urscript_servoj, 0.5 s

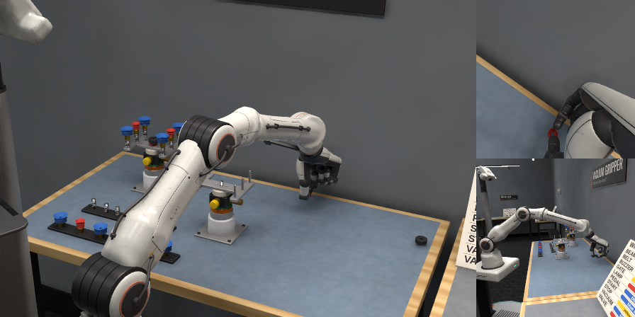R joints -13 48 61 1 41 -29, 848 225 25, 0 0 -100, 91 40 0, 4, tips 25 47 155, 26 82 157, 9 63 92, -14 60 81, -31 59 74. Torso joints 405. Camera -455 -955 917, 60 69 -41, 76 -65 1
servoj([-0.2196, 0.8347, 1.0647, 0.0251, 0.7154, -0.5133])
rq_move(247)
set_thumb([0.025, 0.047, 0.155])
set_index([0.026, 0.082, 0.157])
set_middle([0.009, 0.063, 0.092])
set_ring([-0.014, 0.060, 0.081])
set_little([-0.031, 0.059, 0.074])
set_torso([0.405])

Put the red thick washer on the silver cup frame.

servoj([-0.2331, 0.7018, 1.1051, -0.0394, 0.8190, -0.4927])
rq_move(255)
set_thumb([0.025, 0.052, 0.153])
set_index([0.027, 0.077, 0.155])
set_middle([0.009, 0.063, 0.091])
set_ring([-0.015, 0.060, 0.081])
set_little([-0.030, 0.059, 0.074])
